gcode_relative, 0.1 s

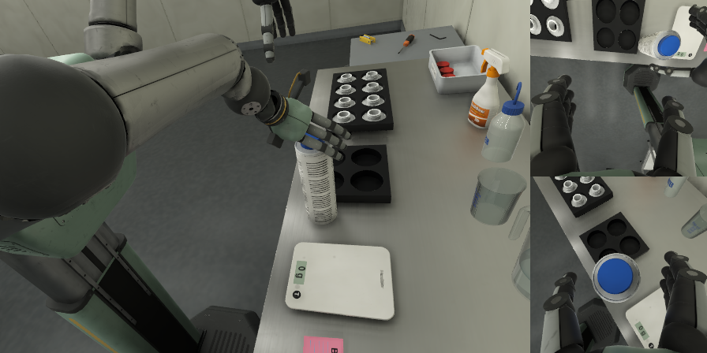R 487 242 261, 31 54 -78, 87 -49 1, 126, tips 0 -73 146, 23 72 147, 0 72 147, -23 72 147. L 408 385 425, 0 0 -100, 0 -100 0, 126, tips 0 76 145, 23 -74 147, 0 -74 147, -23 -74 147. Camera 590 -323 654, -30 71 -64, 95 22 -20

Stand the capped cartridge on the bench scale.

T1 G91 G1 X-0.9 Y0.4 Z-6.7 A0.0 B0.0 C0.0 S117.2
T1 M100 (thumb) 0.0 2.2 0.2
T1 M100 (index) 0.0 -3.0 0.1
T1 M100 (middle) 0.0 -1.5 0.2
T1 M100 (ring) 0.0 -2.7 0.2
